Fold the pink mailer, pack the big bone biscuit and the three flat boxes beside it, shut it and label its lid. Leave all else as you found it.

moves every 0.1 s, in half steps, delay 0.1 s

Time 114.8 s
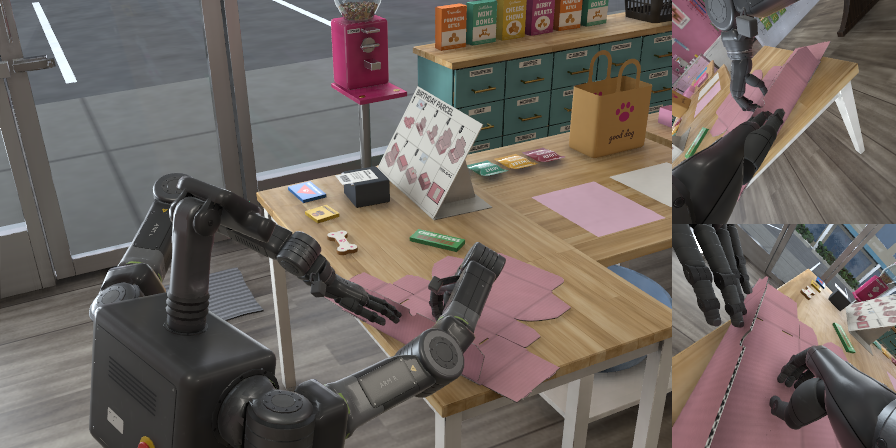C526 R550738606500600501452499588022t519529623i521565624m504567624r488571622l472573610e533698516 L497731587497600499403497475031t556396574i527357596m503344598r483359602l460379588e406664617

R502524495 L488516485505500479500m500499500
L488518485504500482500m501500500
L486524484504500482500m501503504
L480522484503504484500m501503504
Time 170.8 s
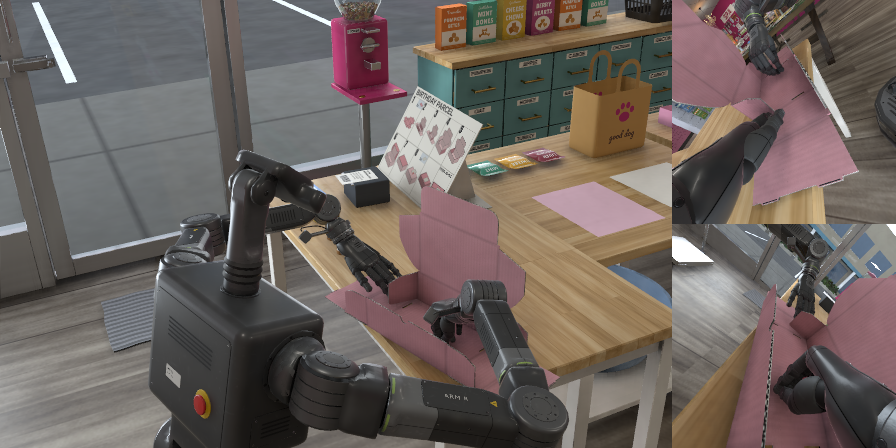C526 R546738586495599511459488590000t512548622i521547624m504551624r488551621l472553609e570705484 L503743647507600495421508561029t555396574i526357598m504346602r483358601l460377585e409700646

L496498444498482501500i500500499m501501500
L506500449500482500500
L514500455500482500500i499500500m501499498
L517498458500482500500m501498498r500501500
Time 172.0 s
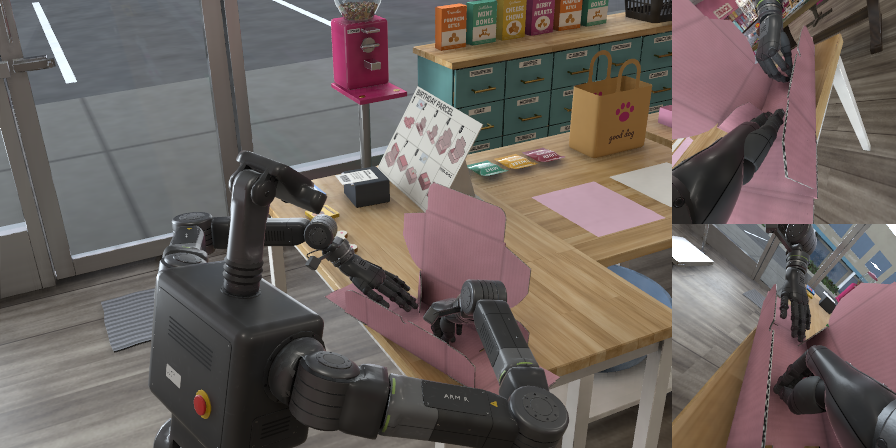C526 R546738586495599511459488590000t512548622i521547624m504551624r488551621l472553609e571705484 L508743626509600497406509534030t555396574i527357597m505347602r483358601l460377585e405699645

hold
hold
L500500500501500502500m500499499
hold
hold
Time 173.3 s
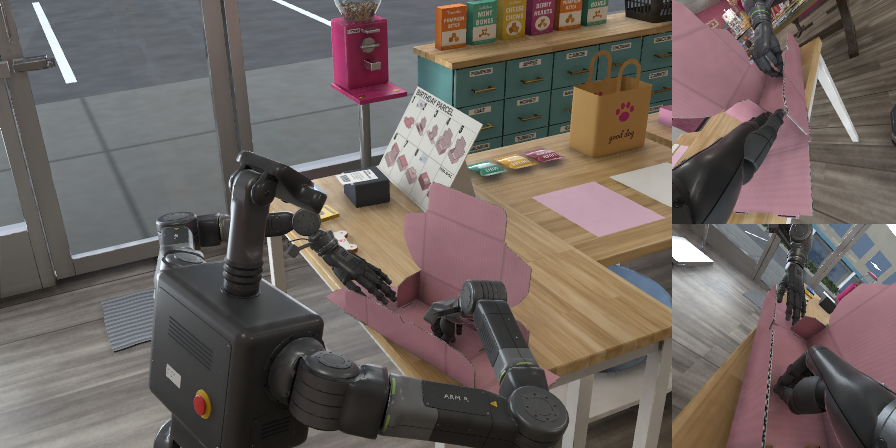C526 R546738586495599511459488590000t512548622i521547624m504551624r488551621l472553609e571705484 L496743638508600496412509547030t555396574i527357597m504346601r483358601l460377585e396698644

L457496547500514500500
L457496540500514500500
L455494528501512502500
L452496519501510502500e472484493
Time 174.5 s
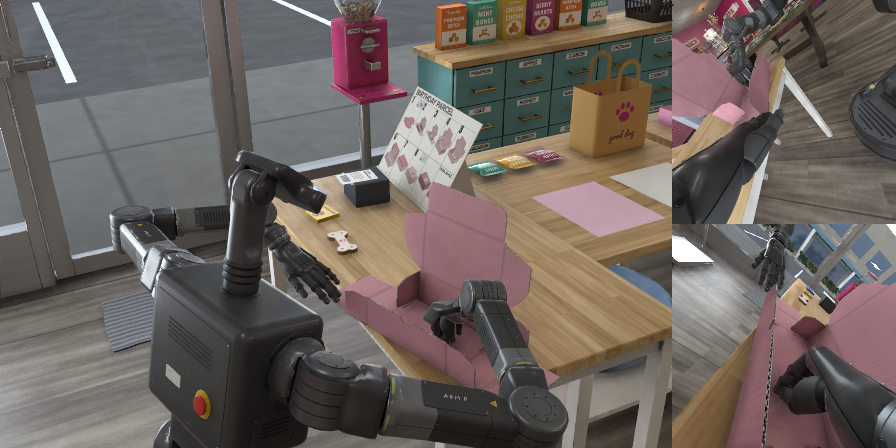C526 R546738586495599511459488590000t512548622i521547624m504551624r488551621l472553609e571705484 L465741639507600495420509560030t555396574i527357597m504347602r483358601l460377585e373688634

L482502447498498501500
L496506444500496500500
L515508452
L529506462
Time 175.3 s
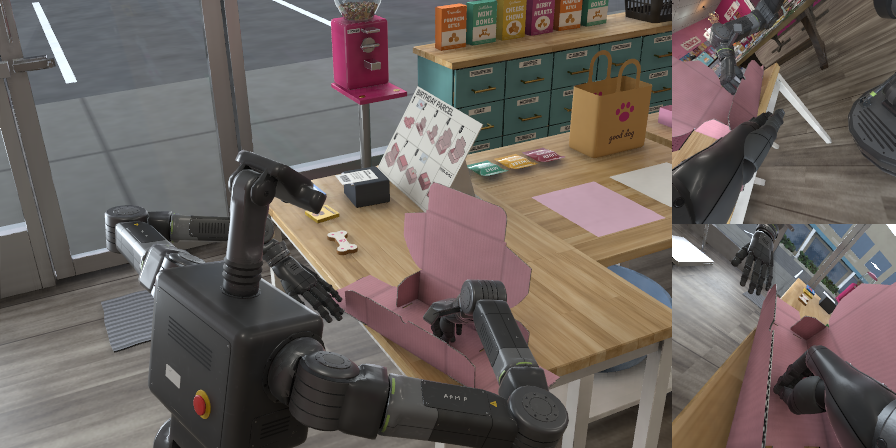C526 R546738586495599511459488590000t512548622i521547624m504551624r488551621l472553609e571705484 L468743623507600495419509559030t555396574i527357597m504347602r483358601l460377585e371687633

L502500499
L500500500
hold
L504500505
L512500515498504501500
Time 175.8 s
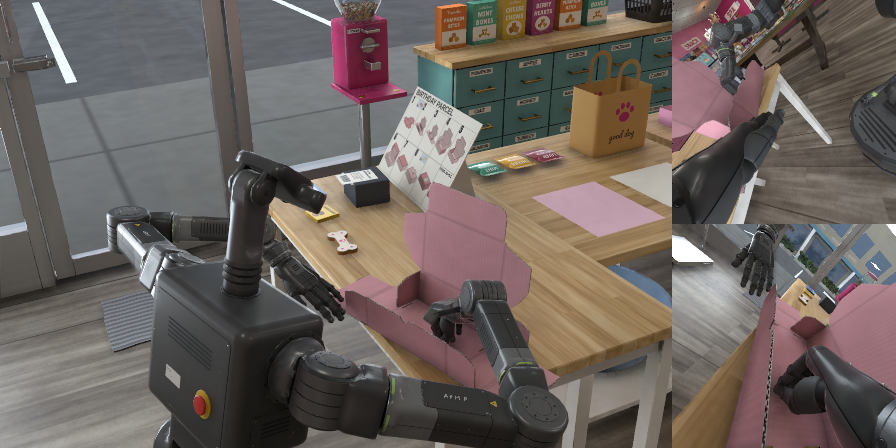C526 R546738586495599511459488590000t512548621i521547624m504551624r488551621l472553609e571705484 L468743623507600495419509558030t555396574i527357597m504347602r483358601l460377585e371688633

L520500527498506501500
L529500534500508500500
L533500535502508499500
L537500534500510500500e546516522
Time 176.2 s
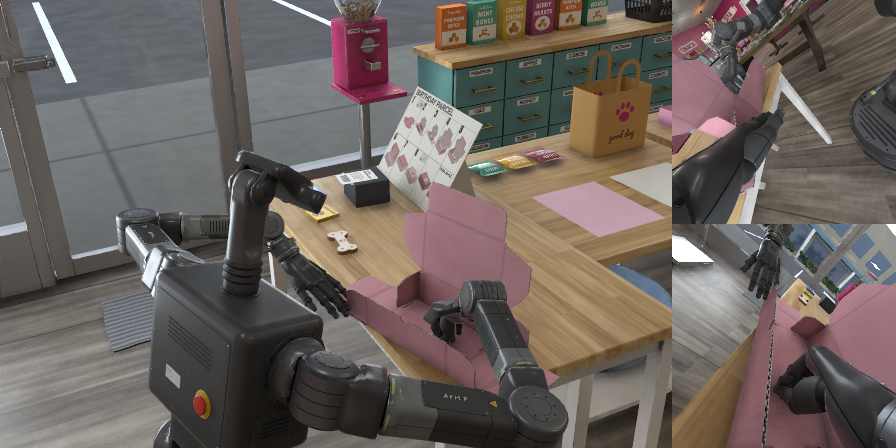C526 R546738586495599511459488590000t512548621i521547624m504551624r488551621l472553609e571705484 L473743629507600494422509562030t555396574i527357597m504347602r483358601l460377585e376691636

L538500531500510500500r499497495
L543498532501512502500r498497495
L549498532501514502500r497496494
L559496535500516500500
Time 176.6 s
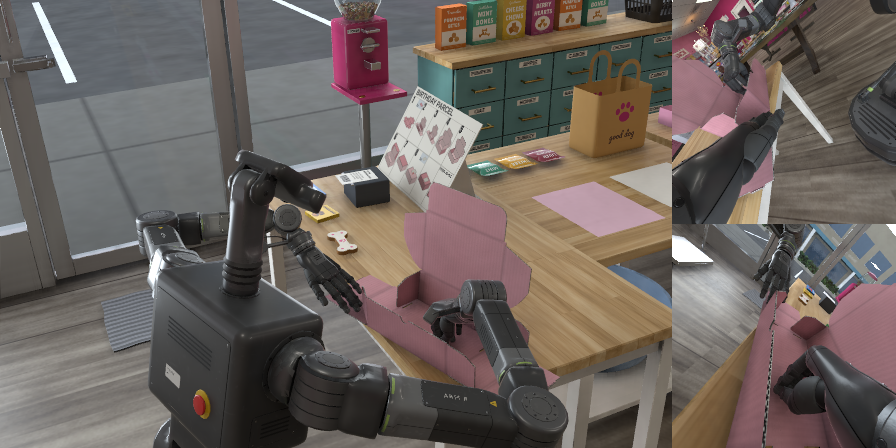C526 R546738586495599511459488590000t512548621i521547624m504551624r488551621l472553609e570705484 L481743635506600494428509569030t555396574i527357597m504347602r484358601l460377585e386695640

L560498528502518499500r497496494
L558498516502518499500r497497493
L552500503500520500500r498497493
L548498498500522500500r500499498
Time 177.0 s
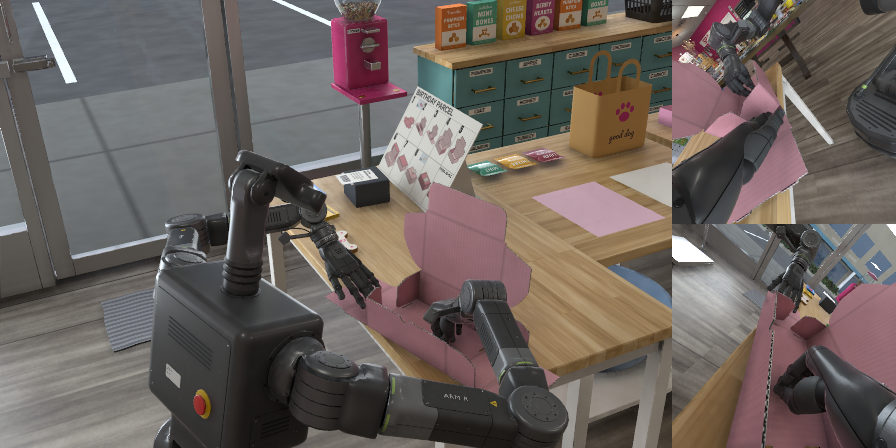C526 R546738586495599511459488590000t512548621i521547624m504551624r488551621l472553609e570705484 L492743640506600493437509578029t555396574i527357597m505347602r481355597l460377585e402699645

L549498494501524502500r501501502
L549498489503526501500r501500502
L546498486502528499500r501501502
L543498483500528500500e569496497
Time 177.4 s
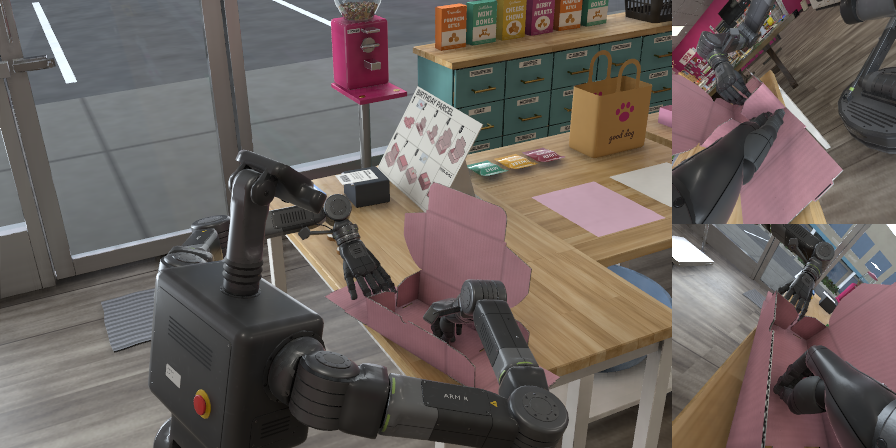C526 R546738586495599511459488590000t512548621i521547624m504551624r488551621l472553609e570705484 L502743639504600492453509588029t555396574i527357597m505348602r482355597l460377585e417701646

L538498483500526500500
L531498481500522500500
L523498481500518500500m499499499
L519500483502516499500
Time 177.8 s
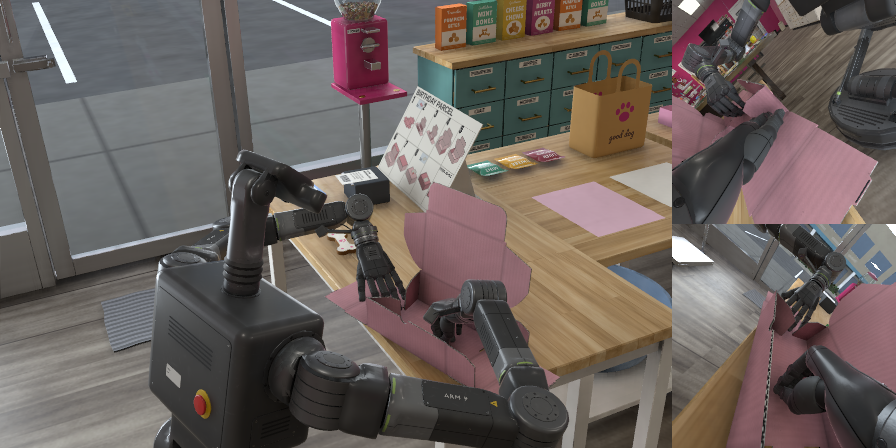C526 R546738586495599511459488590000t512548621i521547624m504551624r488551621l472553609e570705484 L509743635503600491469509595029t555396574i527357597m505348603r482355597l460377585e429701645

L513500487502512499500m499498499
Lm499499500
L501498497m500499499
Lm500501501l500500501
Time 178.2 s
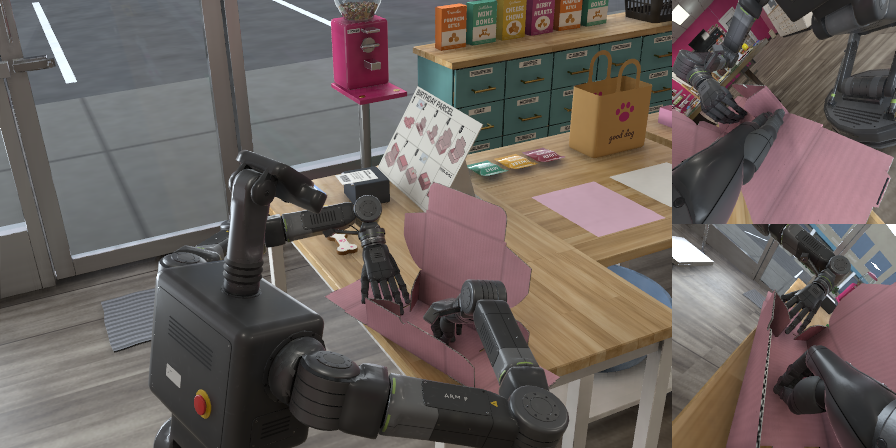C526 R546738586495599511459488590000t512548621i521547624m504551624r488551621l472553609e570705484 L511743633503600492476509597030t555396574i527357597m504347603r482355597l460377585e434701644

Lm500499498
hold
Lm501500499
Lm501497496
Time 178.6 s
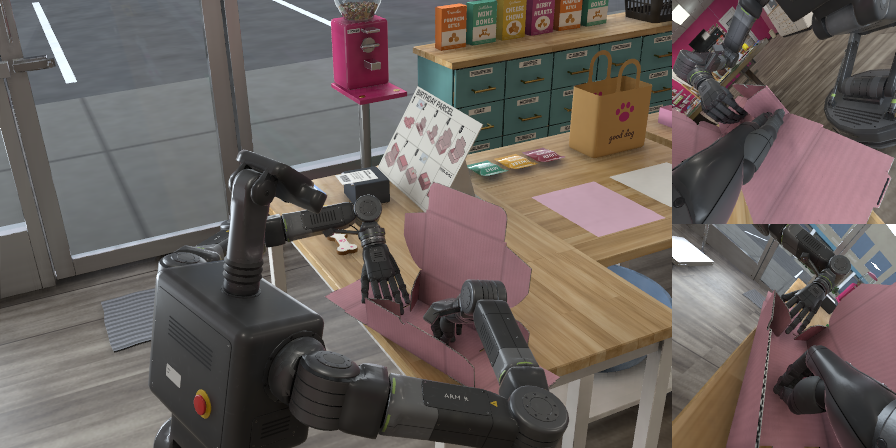C526 R546738586495599511459488590000t512548621i521547624m504551624r488551621l472553609e570705484 L511743633503600492476509597028t555396574i527357597m504351607r482355597l460377586e434701644

hold
Li500499499l499500499e506524494
Le511542488
Le512546485
Li500499498e513542483
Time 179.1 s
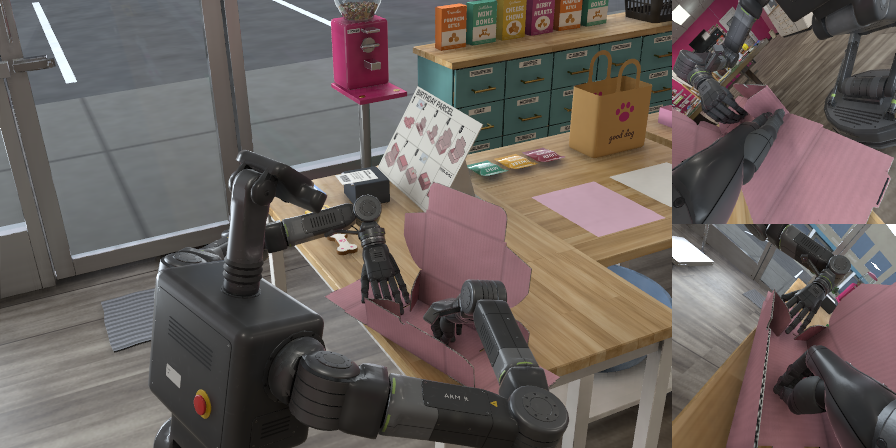C526 R546738586495599511459488590000t512548621i521547624m504551624r488551621l472553609e570705484 L511743633503600491476509597028t555396574i527357597m504350606r482355597l460378585e435705643

Lm500496494l500500501e515542482
Lm500496494e518542479
Lm500496493e520540478
Li499500501m500496493l500502502e523538475
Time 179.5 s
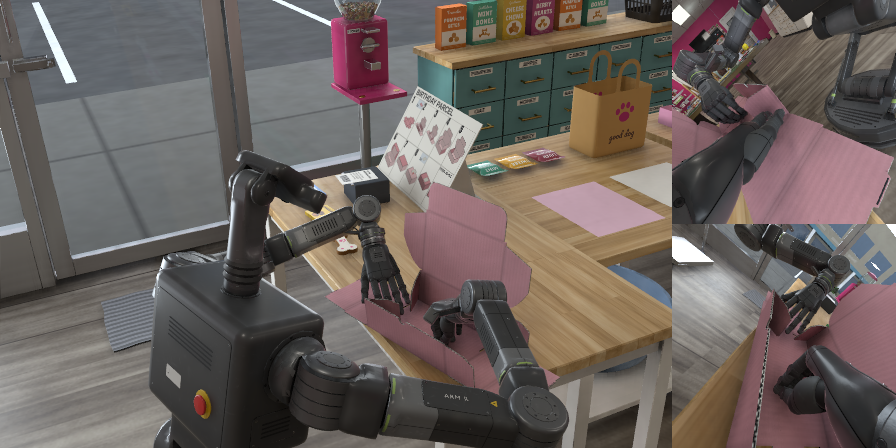C526 R546738586495599511459488590000t512548621i521547624m504551624r488551621l472553609e570705484 L511743633503600491476509597029t555396574i527356596m504349606r482355597l460377586e438714639

L497500503501498502500m500496493l500500499e516532480
L488500515501494502500i500501501m500496492
L474498528500488500500l500499499e465490516
L459494540500484500500m501500497l500499499
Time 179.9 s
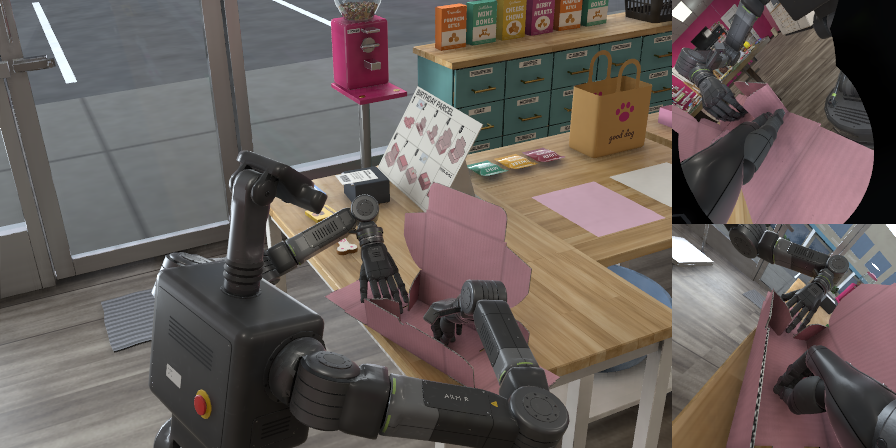C526 R546738586495599511459488590000t512548621i521547624m504551624r488551621l472553609e570705484 L510743635502600492473509596030t555396574i526357597m504346601r482355597l460378585e440720636

L451494542497480499500m501498495e437488520
L452498538497478499500m500501501
L455498528497478499500m500502504
L457498517497478499500m500502504
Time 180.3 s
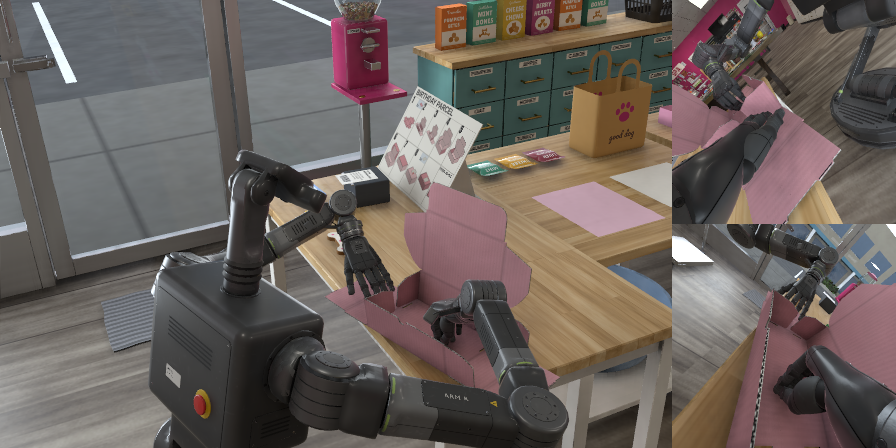C526 R546738586495599511459488590000t512548621i521547624m504551624r488551621l472553609e570705484 L500742643505599491459510591030t555396574i527357597m504346598r482355597l460377585e428718639

L456498509495478498500m500501503
L454500501494478496500m500501502
L452502495494478496500m500500501
L449502494494476496500
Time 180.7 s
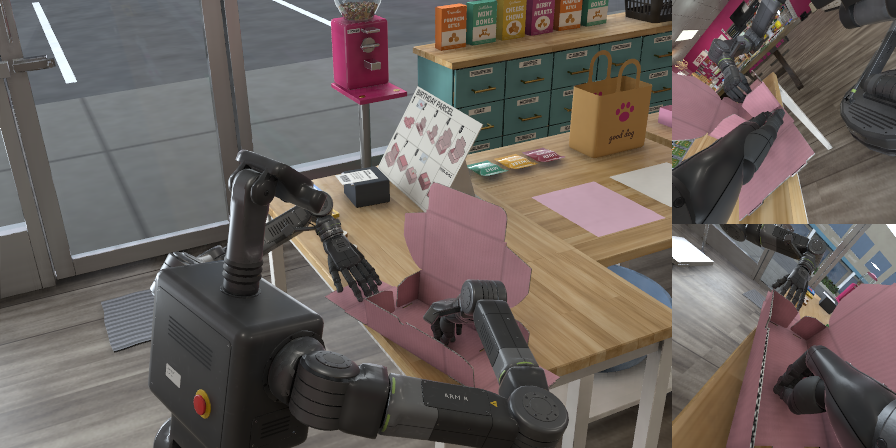C526 R546738586495599511459488590000t512548621i521547624m504551624r488551621l472553609e570705484 L491742645509599489446514583029t555396574i527357597m504347602r482355597l460377585e414720639

L449502492492476496500
L449500488492478496500
L450500483494478496500
L453502480494478496500
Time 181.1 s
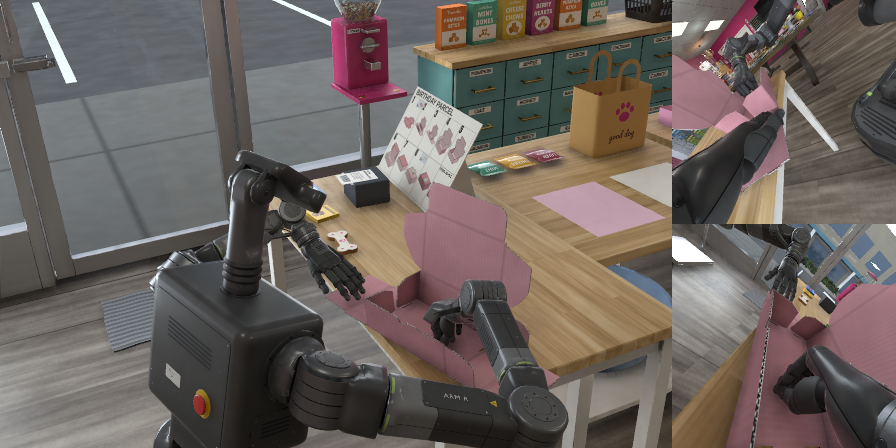C526 R546738586495599511459488590000t512548621i521547624m504551624r488551621l472553609e570705484 L481742643514598486433520572029t555396574i527357597m504347602r482355597l460377585e397720636

L454504478494478496500
L455506473494478494500
L455510469493480492500e409450468
L457514468493482492500e421458466
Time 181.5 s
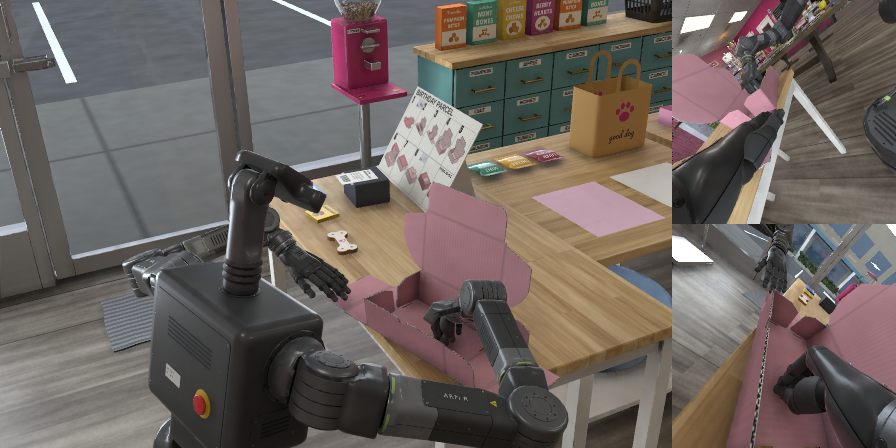C526 R546738586495599511459488590000t512548621i521547624m504551624r488551621l472553609e570705484 L471743638521597485423525559029t555396574i527357597m504347602r482355597l460377585e379715631

L462516471495484493500e436486456
L462522471494482494500e448526442
L460526471493480492500
L463534479493480492500
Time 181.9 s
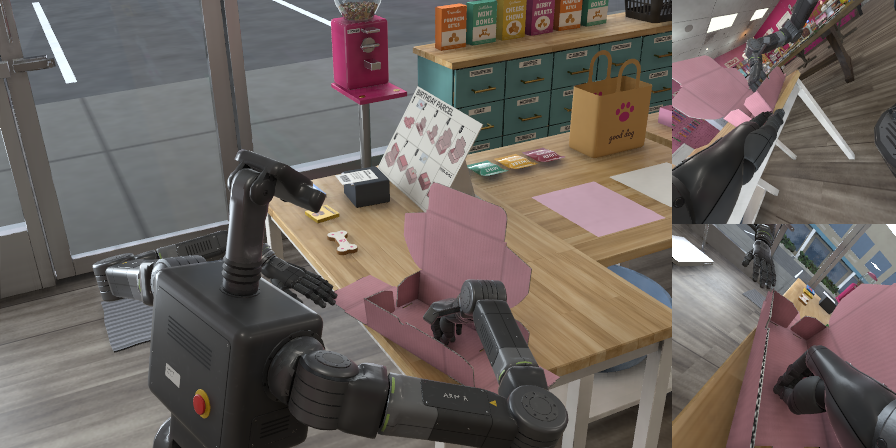C526 R546738586495599511459488590000t512548621i521547624m504551624r488551621l472553609e570705484 L463747631528595484418532547029t555396574i527357597m504347602r482355597l460377585e364712621

L472538486495480491500
L481550494495482491500
L487560498495484491500
L506554511495488493500
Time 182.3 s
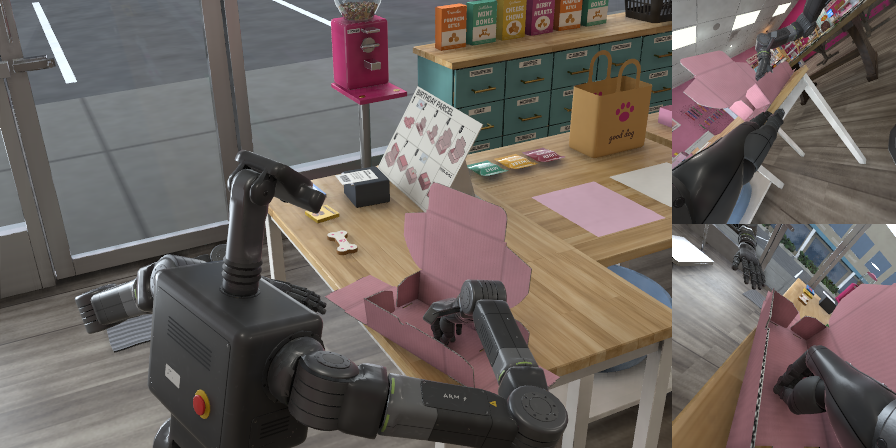C526 R546738586495599511459488590000t512549621i521547624m504551624r488551621l472553609e570705484 L458756629537592485415540534029t555396574i527357597m504347602r482355597l460377585e358723606

L529542522498492494500
L545522525
L547506520
L543498515500500500500
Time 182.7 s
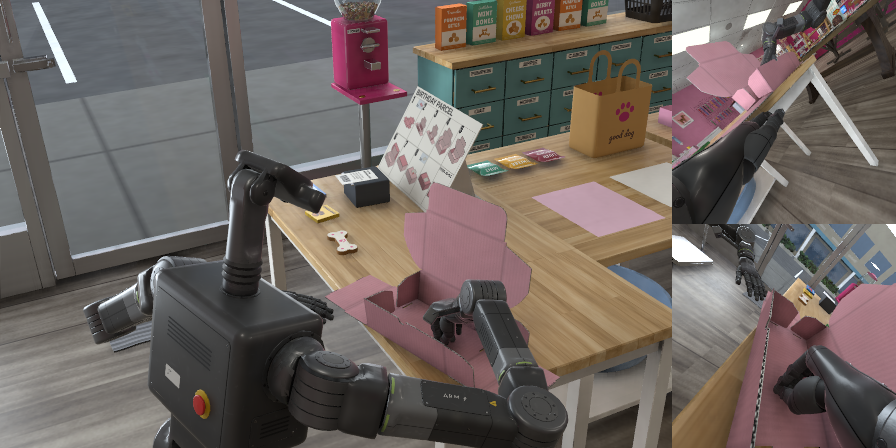C526 R546738586495599511459488590000t512549621i521547624m504551624r488551621l472553609e570705484 L464763633541590486415544529029t555396574i527357597m504347602r482355597l460377585e361729604

L537496510
L525496504
hold
hold
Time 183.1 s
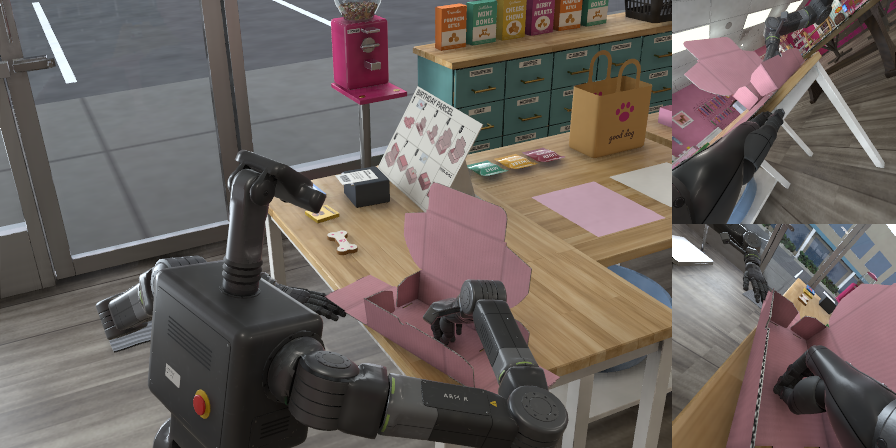C526 R546738586495599511459488590000t512549621i521547624m504551624r488551621l472553609e570705484 L470763635541590486415544529029t555396574i527357597m504347602r482355597l460377585e366730610

L503486501
L505472502
L505464502
L503464501
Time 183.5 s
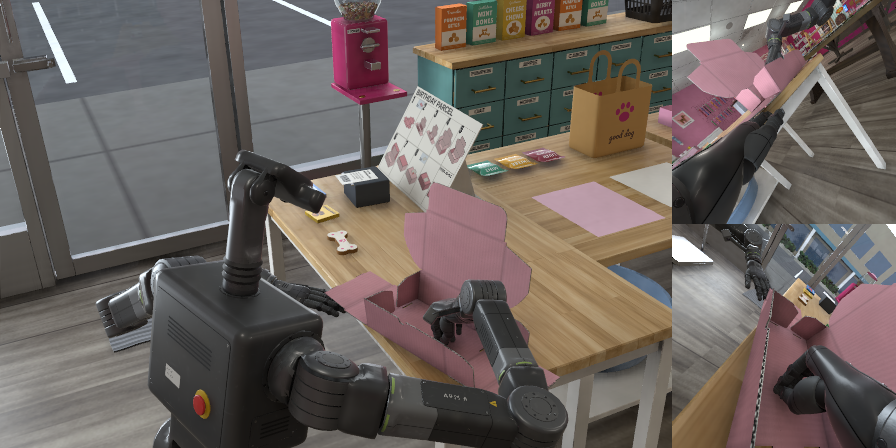C526 R546738586495599511459488590000t512549621i521547624m504551624r488551621l472553609e570705484 L470759635542590486415544529029t555396574i527357597m504347602r482355598l460377585e366729611

L503464501e494478513
L505466502m500499499
L511468509499510498500
L519468519499520496500
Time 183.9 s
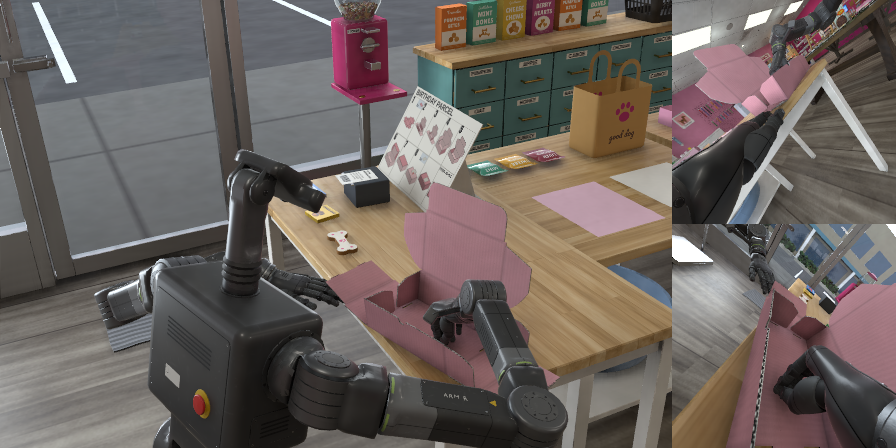C526 R546738586495599511459488590000t512549621i521547624m504551624r488551621l472553609e570705484 L471752635541590486415544530029t555396574i527357597m505348603r482355598l460377585e366725613

L527468529499524496500m499498498
R501528496 L531464534497526497500
L533458535497528497500i500500501m499497497
L535450534499528498500i500499500
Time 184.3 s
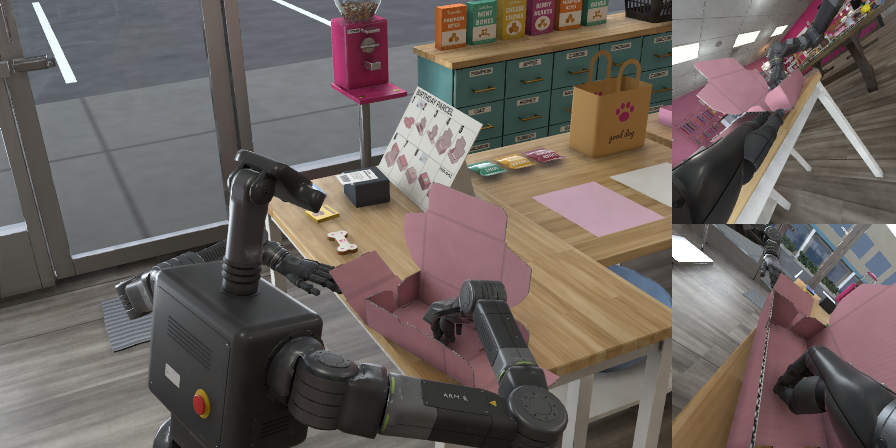C526 R546738586495599511459488590000t512549621i521547624m504551624r488551621l472553609e570705484 L476745641540589477423546544029t555396574i527357597m504348604r482355598l460377585e375725622

L538446529501528502500m500497496
L539446522503524503500m500499499
L541446515503522503500i500501500m500499498
L543448508503520503500m500497496
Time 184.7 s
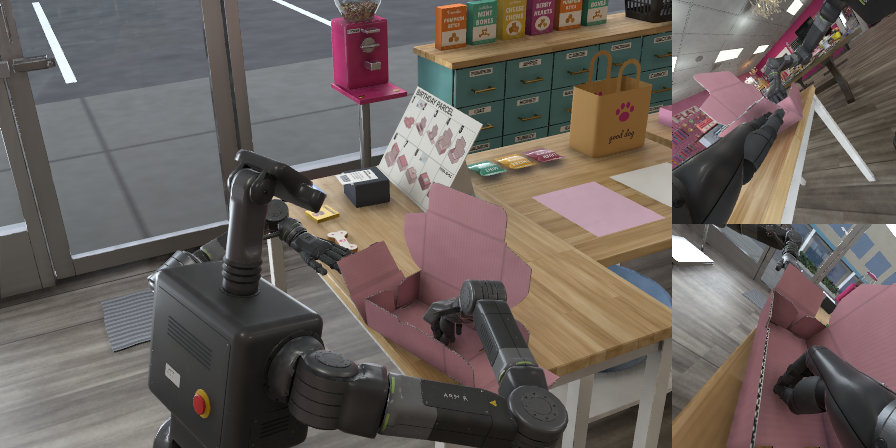C526 R546738586495599511459488590000t512549621i521547624m504551624r488551621l472553609e570705484 L483735647534589471433545559030t555396574i527356597m504347603r482355598l460377585e392723633

L544454500503516503500
L544460491503514503500m499496494
L541466484503510503500
L538470476505506502500m499496494
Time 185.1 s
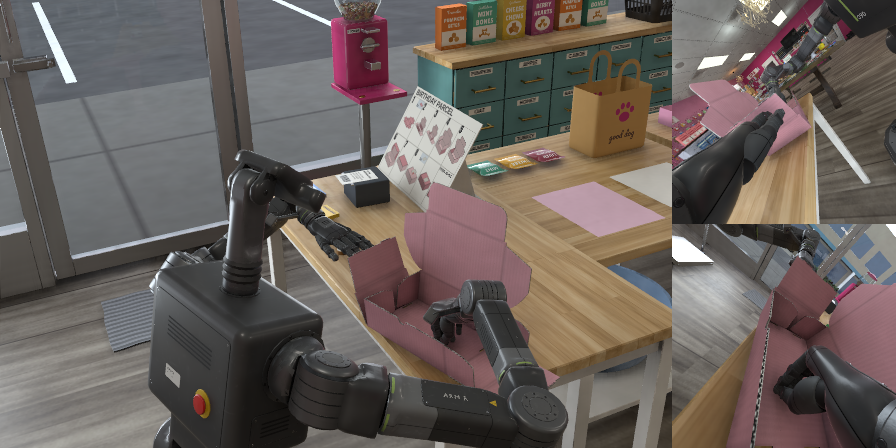C526 R546738586495599511459488590000t512549621i521547624m504551624r488551621l472553609e570705484 L492726646528591468439542567029t555396574i527357597m505348604r482355598l460377585e407720638

L534476469505502502500m499496493
L529482467503500503500m499495493
L527488467503500503500m500496493
R501526496 L526492472503500503500m500496493
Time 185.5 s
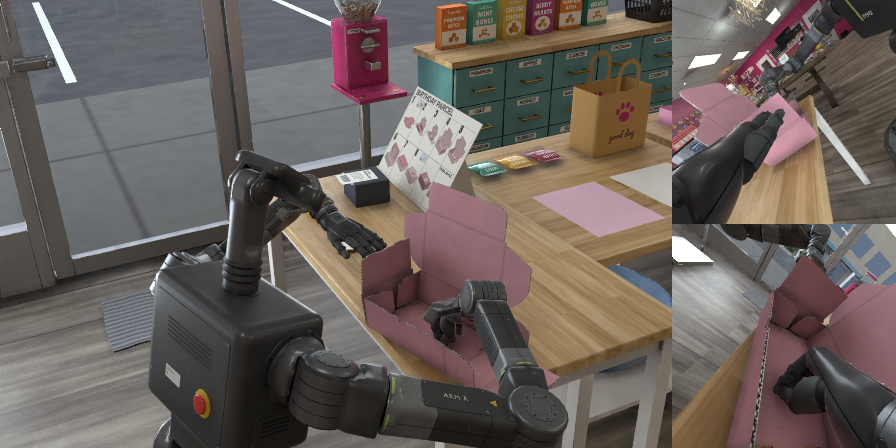C526 R546738586495599511459488590000t512549621i521547624m504551624r488551621l472553609e570705484 L498722640525592471439539569029t555396574i527357597m504347603r482355598l460377585e414719639

L518494483m500496492
Lm500495491
Lm500496491
L499500498m500497492
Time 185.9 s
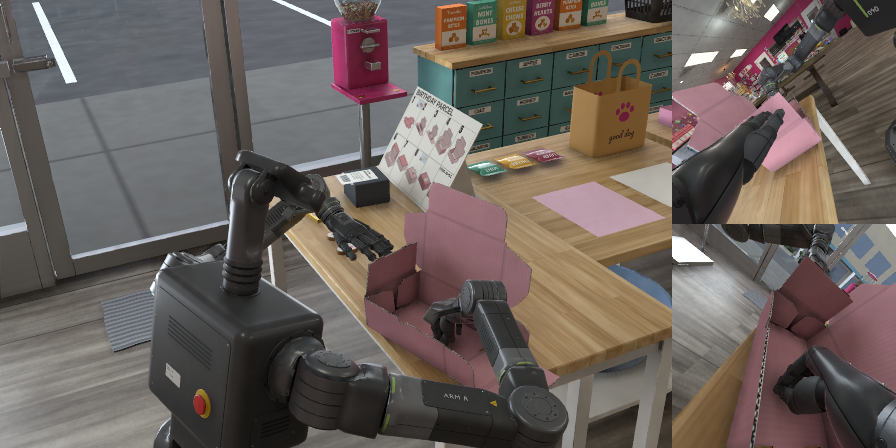C526 R546738586495599511459488590000t512549621i521547624m504551624r488551621l472553609e570705484 L501721638524593472439537570031t555396574i527357597m504343596r482355598l460377585e416719639

Lm500499497
L504496492503500501500m501500500
L510492480506500504500m501501503
L516490471509500507500m501502504
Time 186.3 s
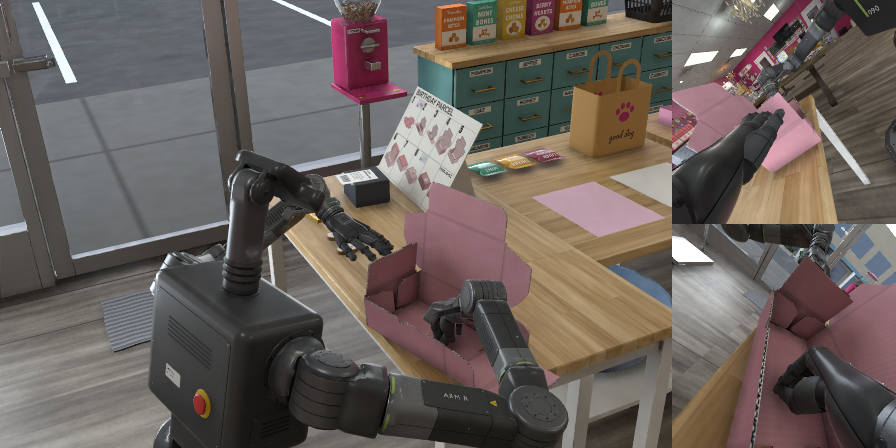C526 R546738586495599511459488590000t512549621i521547624m504551624r488551621l472553609e570705484 L501721637524593473439536570032t555396574i527357597m504342592r482355598l460377585e416719639

L518488473512500511500m501502504
L521490476515500512500m501502504
L521494476515500514500m501502503
L519498476515500514500m500502503
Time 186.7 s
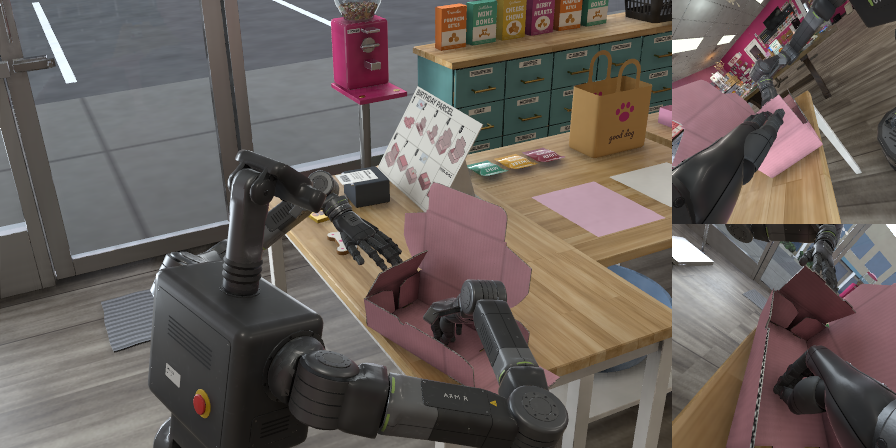C526 R546738586495599511459488590000t512549621i521547624m504551624r488551621l472553609e570705484 L505719632517597481436525573031t555396574i527357597m505344597r482355598l460377585e420717640

L518500479515500512500m500502503
L516504480515500514500m500502503
L513508483518500515500m500502503
L512508485520500516500m500502503
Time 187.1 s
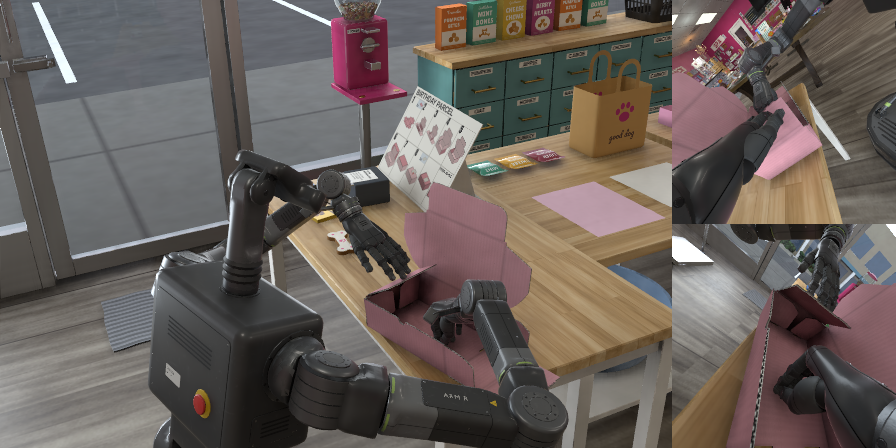C526 R546738586495599511459488590000t512549621i521547624m504551624r488551621l472553609e570705484 L508720628507599491434511575030t555396574i527357597m505346600r482355598l460377585e426714641

L509508489521502518500m500503505
L507506491518502515500m500504505
Lm500502503e510486505
L499502498503500503500m500501501
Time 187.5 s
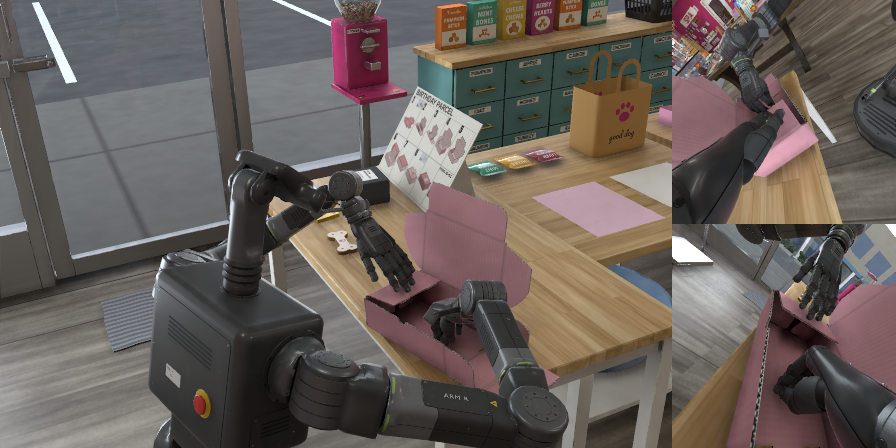C526 R546738586495599511459488590000t512549621i521547624m504551624r488551621l472553609e570705484 L509721626497600504435495575029t555396574i527357597m504348603r482355598l460377585e432710642

Lm501500500
L500500500m501500501
hold
hold
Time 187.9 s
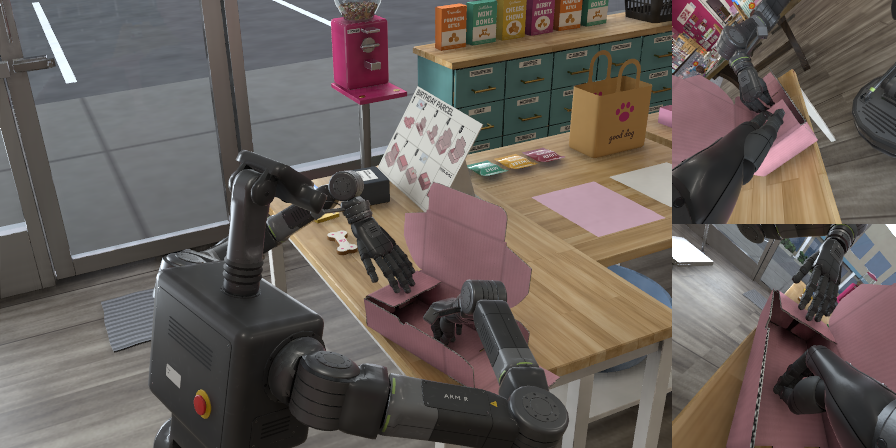C526 R546738586495599511459488590000t512549621i521547624m504551624r488551621l472553609e570705484 L509721627496600504434495575030t555396574i527357597m504346602r482355598l460377585e431710642

hold
L494494508491500493500m501500500
L487490517480500484500
L478492529476500479500
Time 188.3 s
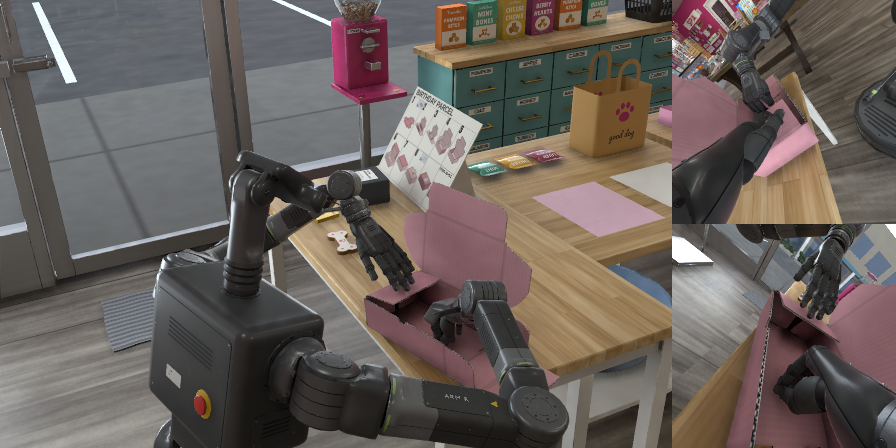C526 R546738586495599511459488590000t512549621i521547624m504551624r488551621l472553609e570705484 L509721627500600500434500575030t555396574i527357597m505346602r482355598l460377585e430710642

L473496533476500479500m500501500
L468504536476500479500
L468514536474500479500
L466522537474500479500m499501501
